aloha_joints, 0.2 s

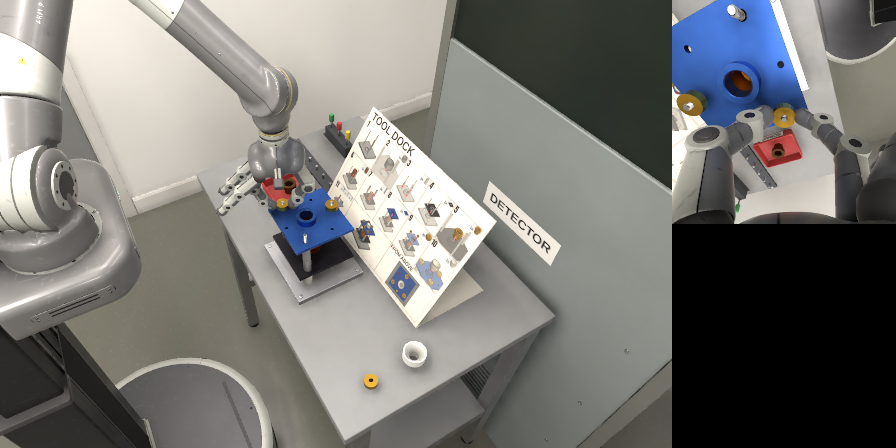R joints -65 52 -64 128 54 57 143, 466 76 1002, 0 0 -100, -91 41 0, 22, tips 0 -23 175, 30 126 156, 0 22 178, -30 126 155. Torso joints 915. Base. Camera 211 -651 1792, 31 58 -75, 88 -48 -1
[-1.133, 0.906, -1.110, 2.231, 0.934, 0.999, 2.498, 0.14, 0.000, -0.023, 0.175, 0.030, 0.126, 0.156, 0.000, 0.022, 0.178, -0.030, 0.126, 0.155, 0.915, 0.000, 0.000, 0.000]

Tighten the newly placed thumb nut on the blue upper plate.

[-1.081, 0.803, -1.040, 2.234, 0.854, 0.901, 2.124, 0.17, 0.000, -0.027, 0.175, 0.030, 0.126, 0.156, 0.000, 0.024, 0.178, -0.030, 0.126, 0.156, 0.915, 0.000, 0.000, 0.000]
